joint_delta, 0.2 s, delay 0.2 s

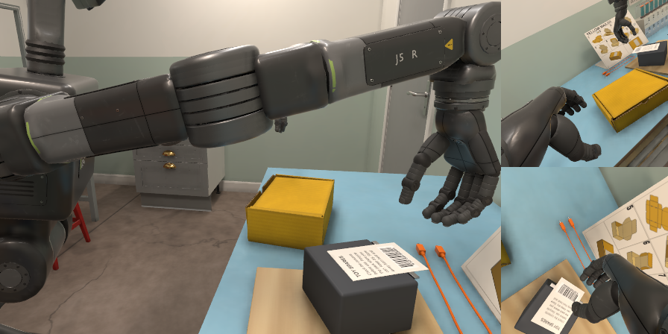R joints 114 36 -94 38 94 -97 2, 609 -395 165, -53 1 -85, 85 0 -53, 39, tips 15 20 125, 21 74 126, 4 74 125, -12 75 121, -27 77 109. L joints 70 41 -32 106 80 -76 13, 534 124 179, 3 -36 -93, -74 62 -26, 70, tips 15 -4 124, 21 -90 125, 4 -90 125, -13 -90 122, -28 -92 108. Torso joints 181. Base. Camera 260 -775 356, 24 93 -29, 97 -25 0

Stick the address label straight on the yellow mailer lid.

R453557509605488549548501t500501500m500500500r500500500l500500500 L500500500500500500500501t500500500i500500500m500500500r500500500l500500500 B500500500
